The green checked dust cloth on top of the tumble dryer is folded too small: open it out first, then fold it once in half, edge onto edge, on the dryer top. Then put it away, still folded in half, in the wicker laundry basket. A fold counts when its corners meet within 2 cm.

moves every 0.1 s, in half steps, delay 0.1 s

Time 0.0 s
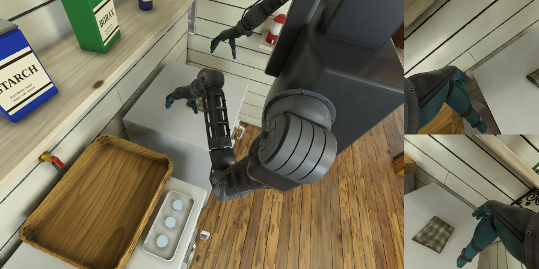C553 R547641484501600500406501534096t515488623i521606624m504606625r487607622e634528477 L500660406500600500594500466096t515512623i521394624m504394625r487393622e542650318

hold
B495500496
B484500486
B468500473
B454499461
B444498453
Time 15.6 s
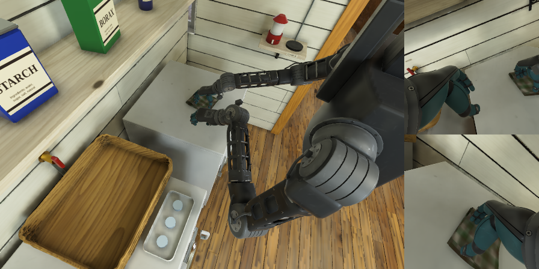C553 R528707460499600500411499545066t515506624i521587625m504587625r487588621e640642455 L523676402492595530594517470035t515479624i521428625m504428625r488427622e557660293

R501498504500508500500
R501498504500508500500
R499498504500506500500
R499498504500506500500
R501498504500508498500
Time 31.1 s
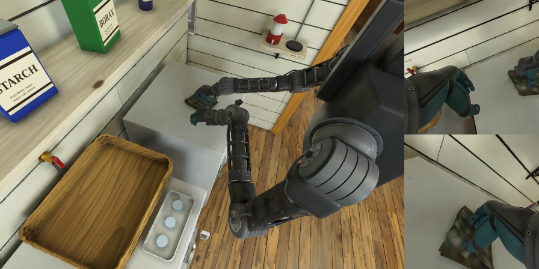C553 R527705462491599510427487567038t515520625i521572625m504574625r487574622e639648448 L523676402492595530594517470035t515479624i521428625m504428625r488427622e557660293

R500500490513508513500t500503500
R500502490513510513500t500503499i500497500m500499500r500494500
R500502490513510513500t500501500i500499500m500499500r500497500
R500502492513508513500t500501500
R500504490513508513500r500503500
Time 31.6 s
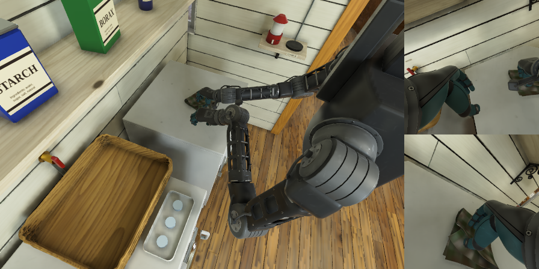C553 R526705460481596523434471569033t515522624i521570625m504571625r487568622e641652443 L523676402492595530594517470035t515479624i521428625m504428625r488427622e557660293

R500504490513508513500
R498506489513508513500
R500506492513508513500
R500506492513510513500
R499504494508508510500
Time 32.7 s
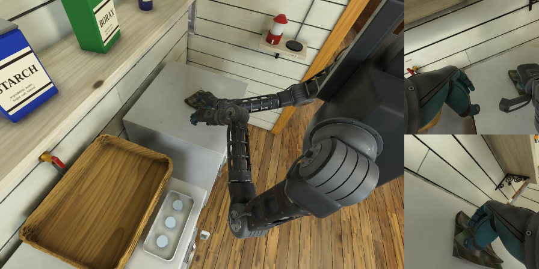C553 R526706457471588537446453569032t515523625i521570625m504570625r487571622e641656435 L523676402492595530594517470035t515479624i521428625m504428625r488427622e557660293

hold
R498500498
R492498492
R484498488
R479498485
R481498486
R490498490
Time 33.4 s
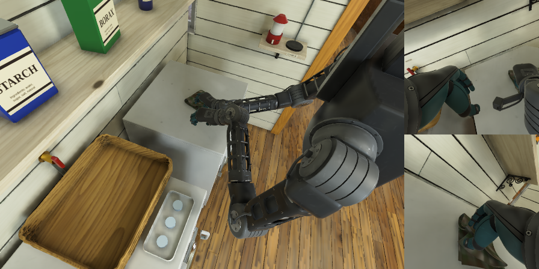C553 R522706455471588537446453570032t515523625i521570625m504570625r487571622e638656433 L523676402492595530594517470035t515479624i521428625m504428625r488427622e557660293

R497500495
hold
hold
R498498500t500506500i500495500m500495500r500494500
hold
Ri500495500m500495500r500494500
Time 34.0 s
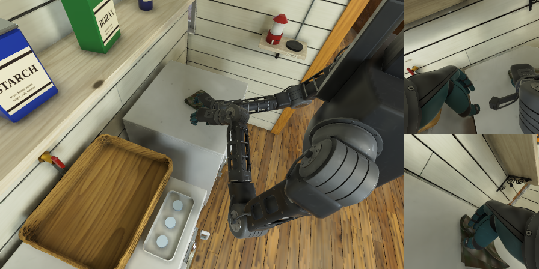C553 R521706454471588537446453569025t515527625i521566625m504567625r487567622e637656433 L523676402492595530594517470035t515479624i521428625m504428625r488427622e557660293

Rt500505500i500495500m500495500r500494500
Rt500504500i500495500m500495500r500494500
Rt500504500i500495500m500495500r500494500
Rt500505500i500495500m500495500r500494500
Rt500505500i500495500m500495500r500494500
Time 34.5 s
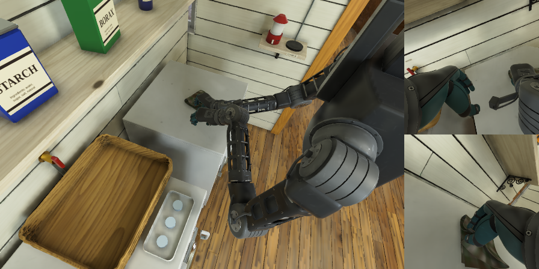C553 R521706454471588537446453570012t515533625i521559626m504560625r487558622e637656433 L523676402492595530594517470035t515479624i521428625m504428625r488427622e557660293

Rt500505500i500494500m500495500r500494499
Rt500505500i500494500m500495500r500494499
Rt500506500i500494500m500495500r500494500
Rt499506500i500493499m500495500r500495500
Rt499508499i500493498m500495500r500496500
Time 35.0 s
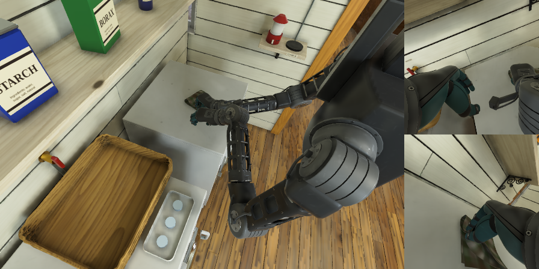C553 R521706454471588537446453569001t515537626i521553627m504552626r487550622e637656433 L523676402492595530594517470035t515479624i521428625m504428625r488427622e557660293

Rt500505499m500494500
Rt501519494i499489496m501495498
Rt503532486i498482492m501492495
Rt504543478i497476488m501489492
Rm501488493r502493497
Rt505540479
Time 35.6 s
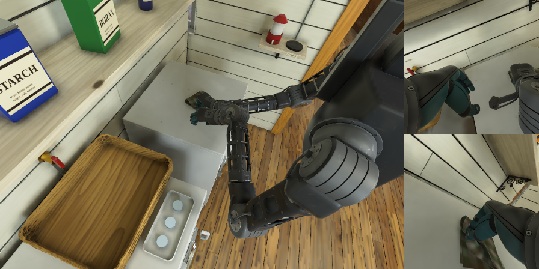C553 R521706454471588537446453569000t515539625i520550625m501551626r487550623e637656433 L523676402492595530594517470035t515479624i521428625m504428625r488427622e557660293

hold
hold
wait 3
R500488498495500497500e499494512
R500474500491500494500
R498464502490500492500
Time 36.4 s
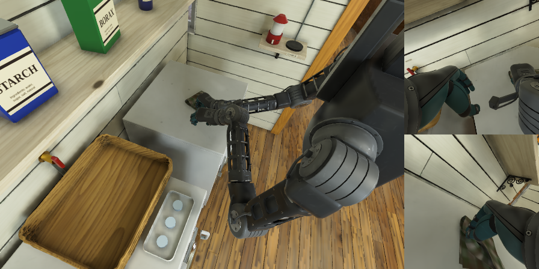C553 R522704454472589535445455571000t515540625i521550626m502550625r488547622e637655435 L523676402492595530594517470035t515479624i521428625m504428625r488427622e557660293

R500466502490500492500m503490494
R500466500490498492500
R500470502490498492500
R498480502
hold
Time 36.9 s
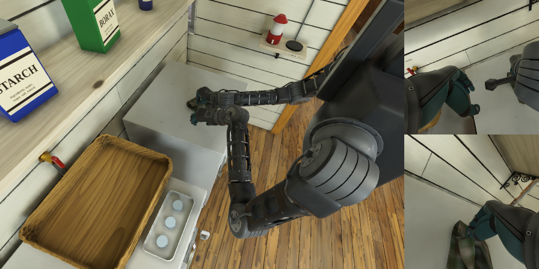C553 R522696454479594527442466574000t516541625i521550626m506551626r488544621e636654437 L523676402492595530594517470035t515479624i521428625m504428625r488427622e557660293

Rt504537480
hold
hold
hold
hold
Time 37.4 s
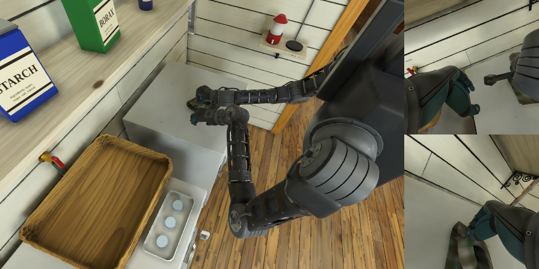C553 R521696454479594527442466574000t516541625i521550626m506551626r488544621e636654437 L523676402492595530594517470035t515479624i521428625m504428625r488427622e557660293

Ri498478489m498507500
hold
Rm498507500
Rm499506499
hold
hold
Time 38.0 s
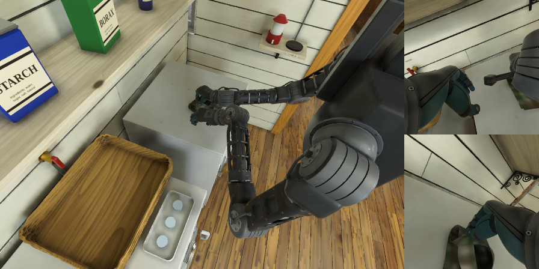C553 R521696454479594527442466574000t514545624i521552626m504562626r488543620e636654437 L523676402492595530594517470035t515479624i521428625m504428625r488427622e557660293

hold
hold
hold
hold
hold
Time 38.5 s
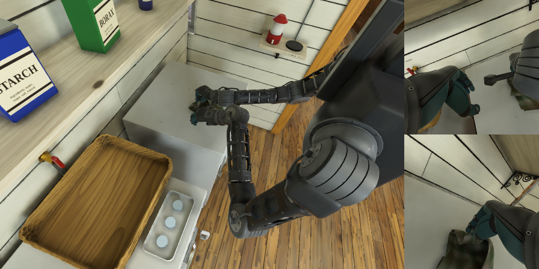C553 R521696454479594527442466574000t509551621i522550626m504568626r489542620e636654437 L523676402492595530594517470035t515479624i521428625m504428625r488427622e557660293

hold
hold
hold
hold
Rm500491500
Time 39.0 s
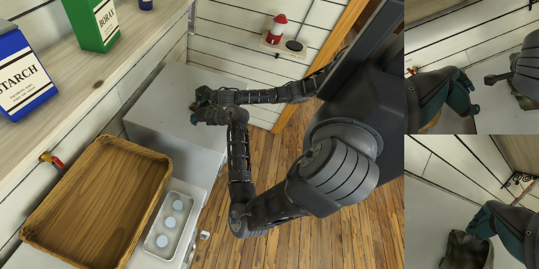C553 R521696454479594527442466574000t509551621i522550626m504568626r489542620e636654437 L523676402492595530594517470035t515479624i521428625m504428625r488427622e557660293

Rm501486495
hold
Rm501486494
Rm500487494
hold
hold
Rm501487494
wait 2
Rt507503499i499492497m500495498r499508502
R500498500t509515493i498484493m500492497
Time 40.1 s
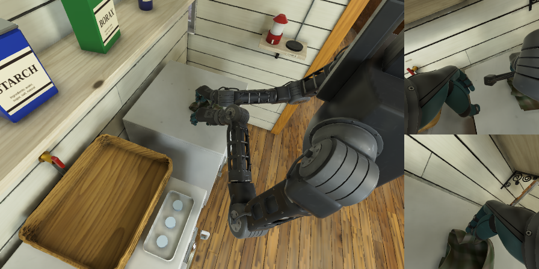C553 R521696454479594527442466574000t508551621i522551626m504564626r489542619e636654437 L523676402492595530594517470035t515479624i521428625m504428625r488427622e557660293

R500494500t510525486i497478489m501488495
R500490500
R500480500
R500470500
R500458500
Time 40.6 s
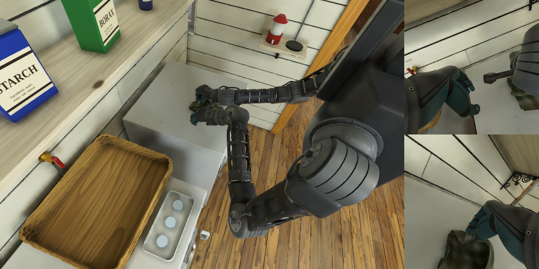C553 R521693454479594527442466574000t508551621i521549625m505565626r488548620e636654438 L523676402492595530594517470035t515479624i521428625m504428625r488427622e557660293

R502456500
R500468500
hold
hold
hold
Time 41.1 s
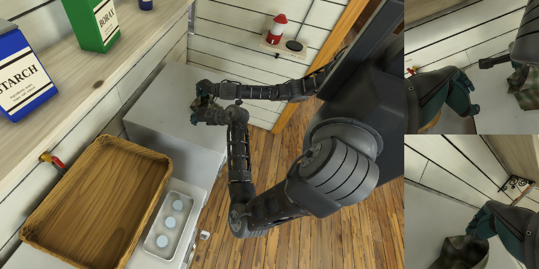C553 R521686454479594527442466574000t508551621i521549625m505565626r488548621e636653439 L523676402492595530594517470035t515479624i521428625m504428625r488427622e557660293

hold
hold
R497462497496504501500e490494508 L501496494511494498500
R493424492491506502500 L505492487522486494500
R490400492489508502500 L506490483528484494500
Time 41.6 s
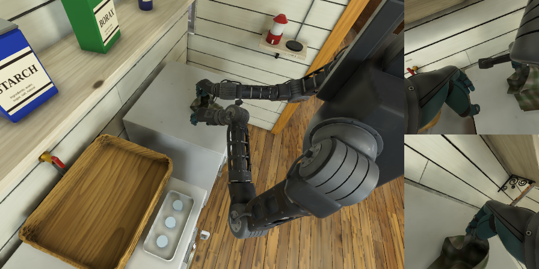C553 R521681454478594526443467575000t508551621i521549625m505565626r488548621e634653440 L523676402492594534595517474035t515479624i521428625m504428625r488427622e559661290

R492404490489508502500 L505490485528484494500
R490402492489508502500 L505492485528484494500
R492402492489506502500e454484506 L505492487528482494500
R490402492489506502500 L507492485528482494500
R491404494491508502500 L507490485528482494500
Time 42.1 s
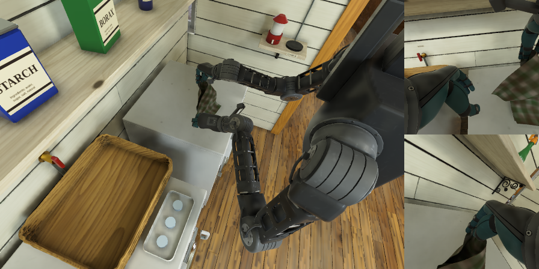C553 R519656451478596518449473582000t508551621i521549625m505565626r488548621e623650440 L524673399491583555598516492035t515479624i521428625m504428625r488427622e568661283

R490404492491508502500 L505492485528484494500
R490404490489508502500 L505492485528484494500
R490404492489506502500e439458515 L505492487528484494500
R492404492491506502500e442446530 L507492487528482494500
R493404494491508502500e443438535 L509492488528482494500
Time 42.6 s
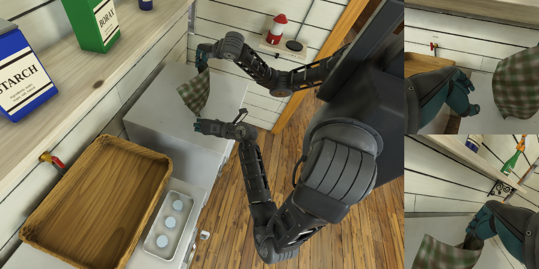C553 R516632449477597510455480587000t508551621i521549625m505565626r488549621e608641442 L526670395486568572599510510035t515479624i521428625m504428625r488427622e579661277

R492406492489508502500e444434531 L507492487526484493500
R492414492489506502500e452432531 L505492487524486495500
R492424492494504501500e473406566 L504494491522488494500
R495440495494504501500e495384589 L506496493517488496500
R499464504496504499500e504414566
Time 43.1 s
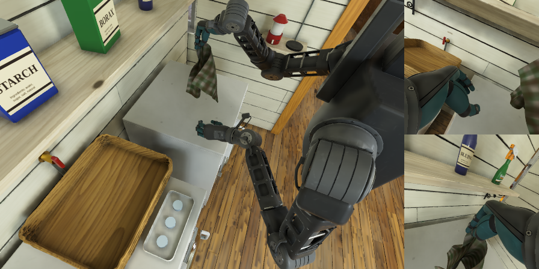C553 R513610446475597505460485590000t508551621i521549625m505565626r488549621e599619456 L527668393479552583597501524035t515479624i521428625m504428625r488427622e588659274

Re505464526 L500500498504498499500
hold
R500500498 L500500498500500500500
hold
hold
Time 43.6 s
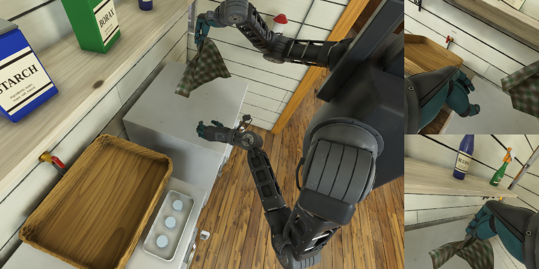C553 R513607447476597503461487591000t508551621i521549625m505564626r488549621e600615459 L528668393478550584597500526035t515479624i521428625m504428625r488427622e589659274

hold
hold
hold
hold
hold
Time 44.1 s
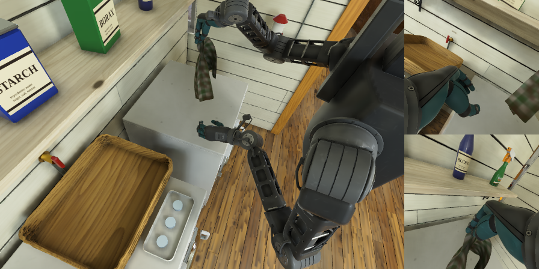C553 R513607447476597503461487591000t508551621i521549625m505564626r488549621e600615459 L528668393478550584597500526035t515479624i521428625m504428625r488427622e589659274

hold
hold
hold
hold
hold
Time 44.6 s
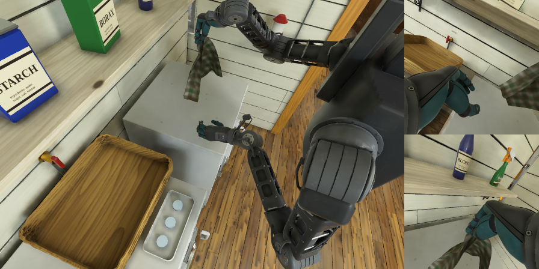C553 R513607447476597503461487591000t508551621i521549625m505564626r488549621e600615459 L528667393478550584597500526035t515479624i521428625m504428625r488427622e589659274

hold
hold
hold
hold
hold
